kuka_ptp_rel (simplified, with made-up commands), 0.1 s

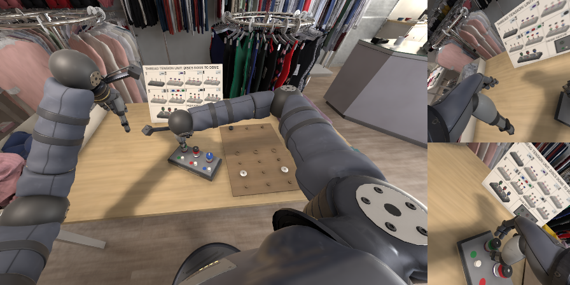R joints 86 35 -94 111 47 -86 94, 548 -115 87, 0 1 -100, 97 -25 0, 33, tips 15 23 124, 24 71 125, 7 71 125, -10 40 66, -21 39 60. L joints 67 6 -38 92 24 -111 41, 609 48 238, 0 0 -100, -100 0 0, 96, tips 15 12 123, 21 -106 124, 4 -106 125, -13 -107 122, -28 -104 102. Torso joints 655. Base. Camera 120 -37 545, 59 -32 -74, -47 -88 0

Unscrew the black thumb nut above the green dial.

R: PTP_REL {A1 -0.01, A2 -0.08, A3 0.01, A4 -0.06, A5 0.08, A6 -0.13, A7 0.09}
R: GRIP(33.3)
